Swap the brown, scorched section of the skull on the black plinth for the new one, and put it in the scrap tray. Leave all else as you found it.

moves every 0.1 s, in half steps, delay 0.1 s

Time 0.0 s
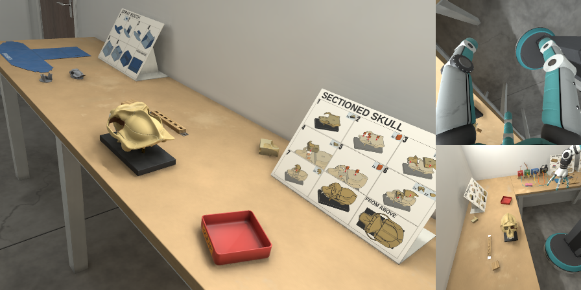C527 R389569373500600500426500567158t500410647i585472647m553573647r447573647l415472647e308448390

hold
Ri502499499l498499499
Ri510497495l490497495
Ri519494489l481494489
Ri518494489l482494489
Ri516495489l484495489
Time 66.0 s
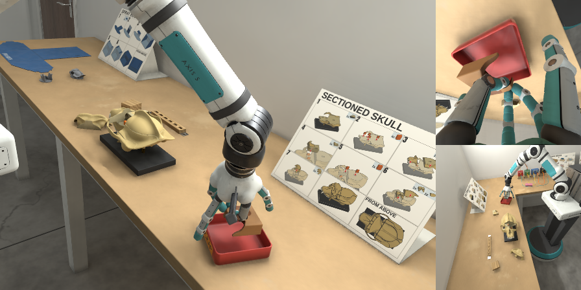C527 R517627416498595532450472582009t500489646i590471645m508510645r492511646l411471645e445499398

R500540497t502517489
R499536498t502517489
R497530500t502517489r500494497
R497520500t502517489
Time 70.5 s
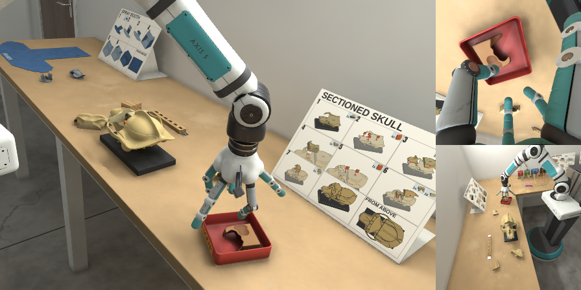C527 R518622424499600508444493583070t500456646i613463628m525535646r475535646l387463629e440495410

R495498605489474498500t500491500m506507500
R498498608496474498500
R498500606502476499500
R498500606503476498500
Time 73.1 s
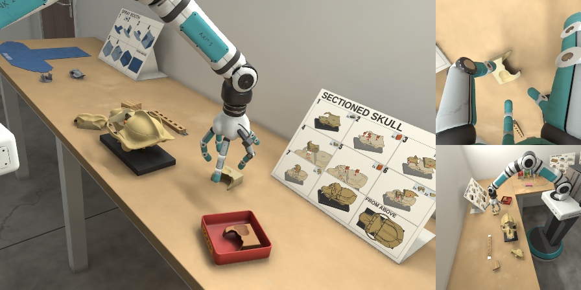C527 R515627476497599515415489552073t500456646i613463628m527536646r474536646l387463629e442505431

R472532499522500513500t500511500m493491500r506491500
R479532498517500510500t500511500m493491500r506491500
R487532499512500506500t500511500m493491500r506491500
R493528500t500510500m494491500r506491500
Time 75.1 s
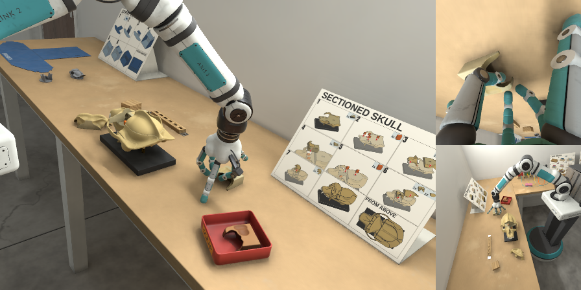C527 R510640477489595528416476549027t500478647i613463629m513518646r487517646l391464632e447512430

R496500498504500499500t500505500m497496500r503496500
Rt500505500m497496500r503496500
Rt500505500m497496500r503496500
Rt500505500m497496500r503496500
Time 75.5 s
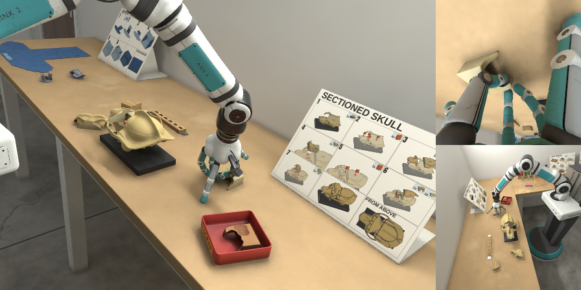C527 R510639477489595529416476549017t500484647i613463629m510514647r490513647l389464631e447511430

Rt500505500m497495500r503496500
Rt500506500m497495500r503496500
Rt500505497m497496497r503496497
Rt500514491i497501502m492490492r508489492l501500500
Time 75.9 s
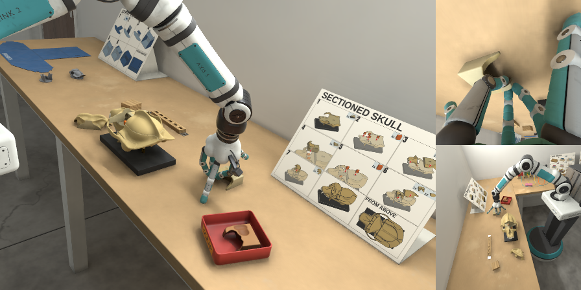C527 R510639477489595529416476549010t500488648i613463629m508511648r492511648l389464631e447511430

Rt500522483i495502505m488483485r512483485l503501503
Rt500525482i492503507m487482485r513482485l506502505
R497498500i491503508l506502504
R498494501i492502507m488482486l505502504
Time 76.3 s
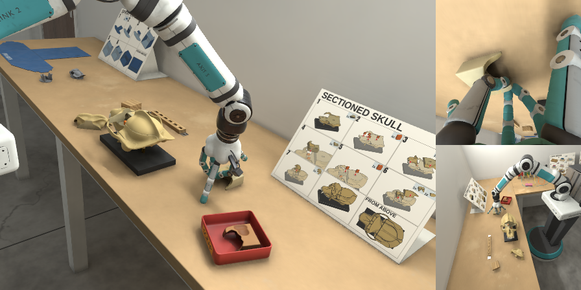C527 R510639477489595528416476549006t500489646i611464631m506510646r493509646l396466637e447511430

R498484501i493502506l506502504
R497474500i492503506l506502504
R499462498t500521485i493502505m489483488r511484488
R499454498t500517489m492487491r509488491l505502503
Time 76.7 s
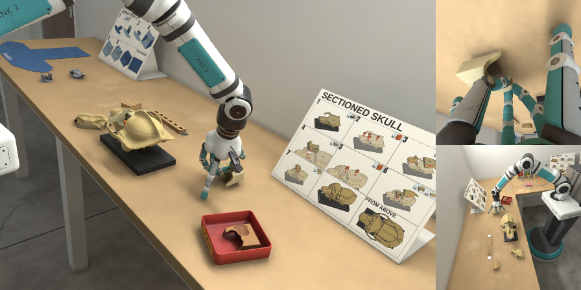C527 R510636477489595529416475549006t500489646i602467638m507510646r493509646l402468641e446509429

R499450498i495502503l505502503
R499452498i495502503m492486491
R499464498l503501502
R499476498i496501502
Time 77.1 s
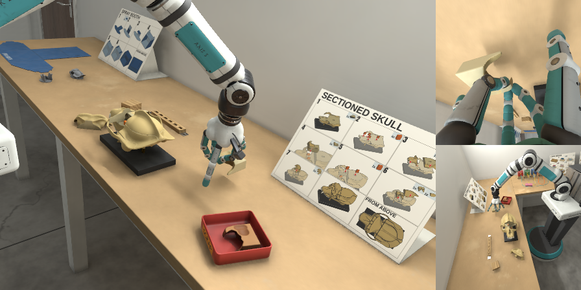C527 R510626477490595530416475549007t500489646i597469642m507510646r493509646l406470643e443504427

R499488498
R499494498i496501502
hold
Ri497501501l499500499
R497496500
R490490503i497501501l500500499
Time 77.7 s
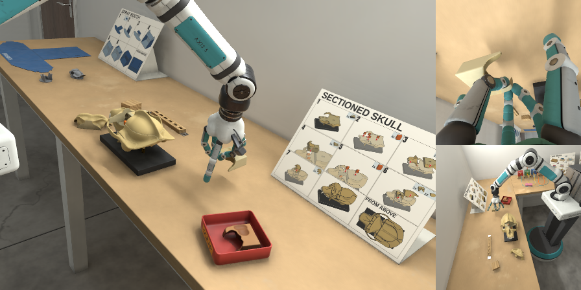C527 R510624477489595530416475549007t500489646i591470644m507510646r493509646l408470644e442502427

R479480505l502500501
R467470509
R458460514498500501500m492486490l503501501
R446448517
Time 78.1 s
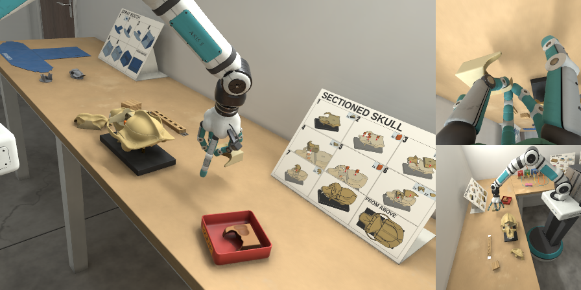C527 R505619479489595530416475549007t500489646i589471645m507510646r493509646l409470645e437496427

R435440520
R431436521t500518488m491485489r509487490
R431438524500498503500t500517489m492486490r509488491
R426442524498498504500t500519487m491484489r510486490
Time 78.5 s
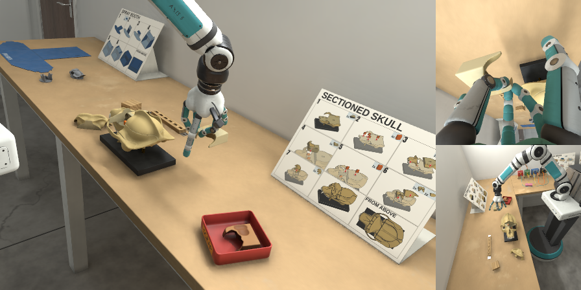C527 R491606484489595529416475549007t500489646i589471645m507510646r493509646l411471645e424485426

R422448525t500518488m491485490r509487491
R419456528500500503500
R416464527500500503500
R414472528
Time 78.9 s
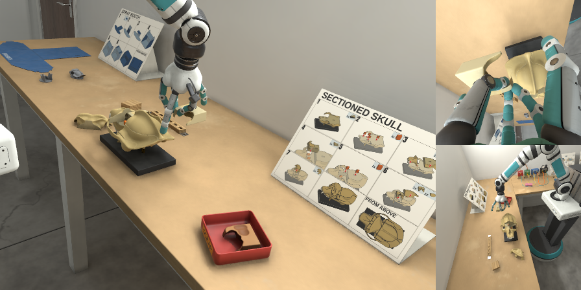C527 R477597489488595528417475549007t500489646i589471645m507510646r493509646l411471645e414479425

R413480530500498503500t500517489m492486490r509488491
R410488529498498504500
R410494529t500518488m492485489r509487490
R410500529500500503500t500517489m492486490r509488491
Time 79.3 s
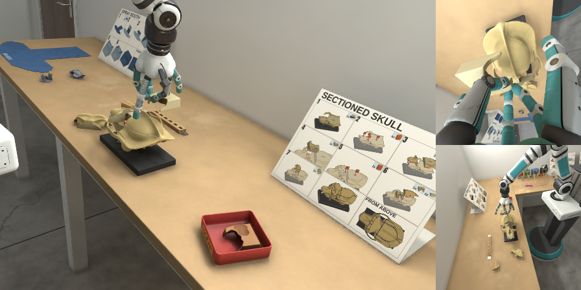C527 R455593497486595527417474549007t500489646i589471645m507510646r493509646l411471645e401474424

R410502529500500503500
R414506528500498503500m492486491
R419512525500498503500t500518488m492485490r509487490
R437520519t500517489m492486491r508488491
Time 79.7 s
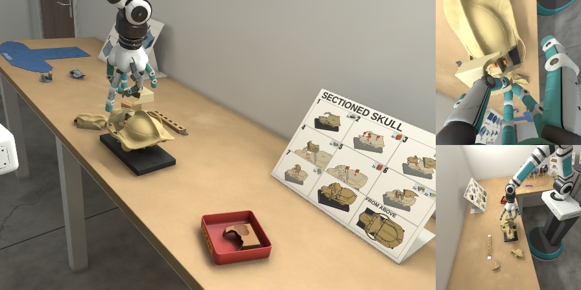C527 R438594503485595526417473549007t500489646i589471645m507510646r493509646l411471645e396472424

R454526512500500503500
R476524505
R493518500
R500510497
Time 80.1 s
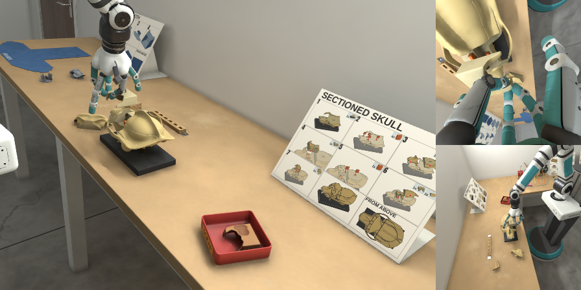C527 R427600507483595525417473549007t500489646i589471645m507510646r493509646l411471645e395473428

hold
hold
hold
hold
hold
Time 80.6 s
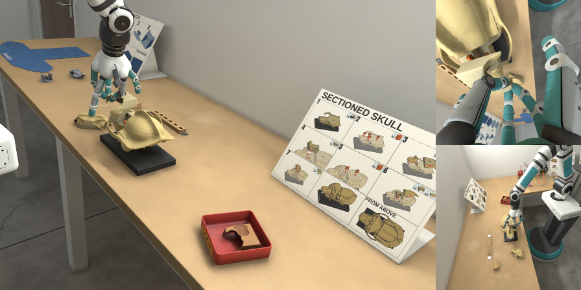C527 R427601507483595526417472549007t500489646i589471645m507510646r493509646l411471645e395473428

hold
hold
R499498496
R501500494
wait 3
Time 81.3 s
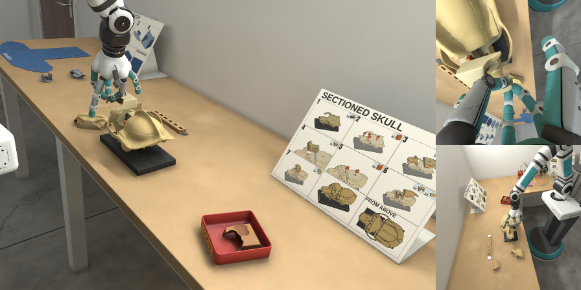C527 R427601507483595525417472549007t500489646i589471645m507510646r493509646l411471645e395473428

R501506494497500502500
R502514493494500505500
R504518495494498505500
R506514495495498504500
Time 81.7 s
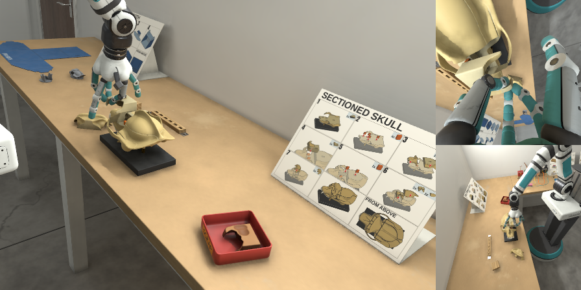C527 R428604506480596522418472549007t500489646i589471645m507510646r493509646l411471645e397475431

R505510494494500502500
R502510493
R502512496494500499500
R502514499492500499500
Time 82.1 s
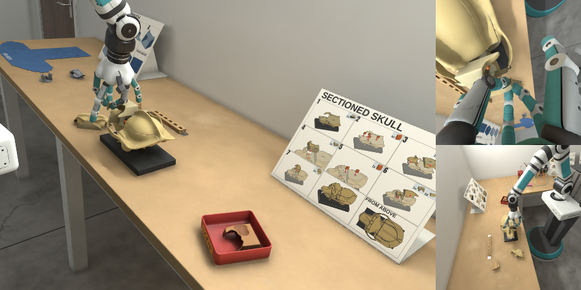C527 R428607506480596518418473550007t500489646i589471645m508510646r494510646l411471645e399476433

R500516500493500498500
R500514500495500496500
R499514498495500496500
R499512498495500496500
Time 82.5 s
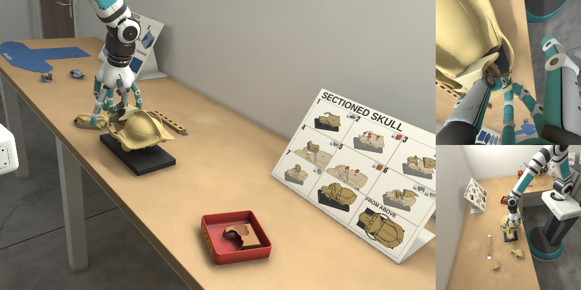C527 R428610506482597513417477551007t500489646i589471645m508510646r494510646l411471645e400478437

R500508500m491485489r507487491
R501506502
R501502502502500499500
R502500499504500499500
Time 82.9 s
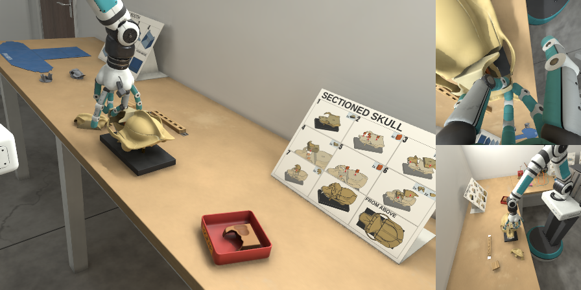C527 R429612507482598512417479552007t500489646i589471645m508510646r494510646l411471645e401479438

R502500496512500499500
R502502493517500500500
R502500493517500500500t500519488m490483488r508485490
R502500493513500501500t500521485m489482486r510483488
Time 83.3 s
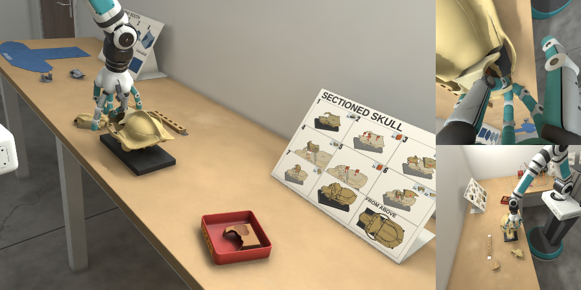C527 R428613506483596522417474549007t500489646i589471645m508510646r494510646l411471645e400478436

R502504496t500523483m487480484r511481486
R502506496503500500500
R500508497t500522484
R500510497
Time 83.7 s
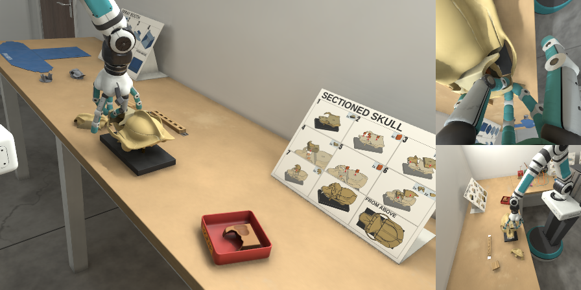C527 R428613506483596524417473549006t500490645i589471645m507510646r494510646l411471645e401478435

R500510497
R502512499
R502512499
R500514500
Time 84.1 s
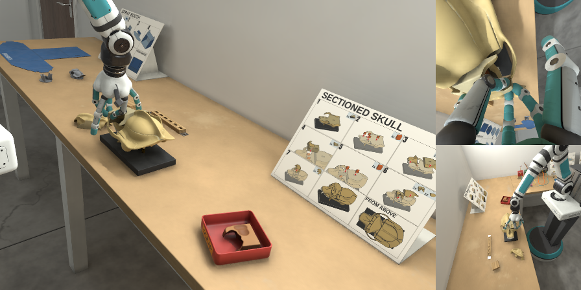C527 R428614506485596525417474549006t500491645i589471645m507510646r494510646l411471645e401478435

hold
Rt500522484m487482485r512481485
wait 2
R501504502
R501498502
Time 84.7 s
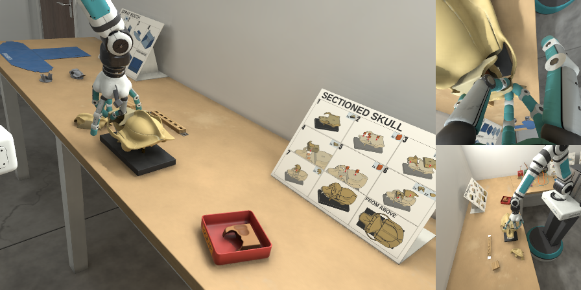C527 R428615506485596525417474550006t500491645i589471645m507510646r494511646l411471645e400478435

R501494502498496504500
R502490503495496504500
R501488504490498503500
R500488503487498502500
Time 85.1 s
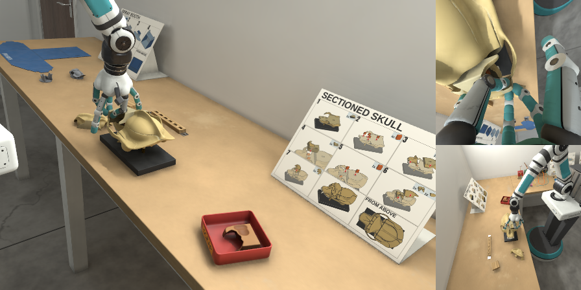C527 R428613506484596522417475550006t500490645i589471645m507510646r494510646l411471645e400478435

R500490503488498501500
R500490500492500499500
Rt500520486m489483487r511483487
Rt500522484m488481486r512482486
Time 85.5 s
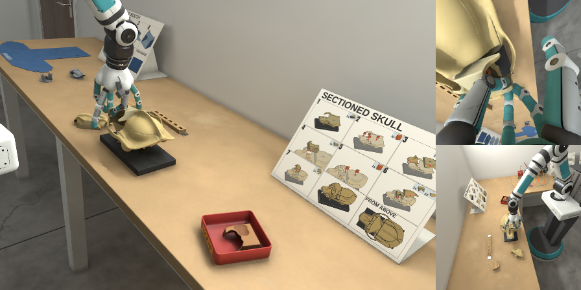C527 R428611507484598514417479551006t500490645i589471645m507510646r494510646l411471645e400478437

Rt500518488m490485489r509486489l501500501
Rt500516490m491486491r508487491
hold
Rt500517489
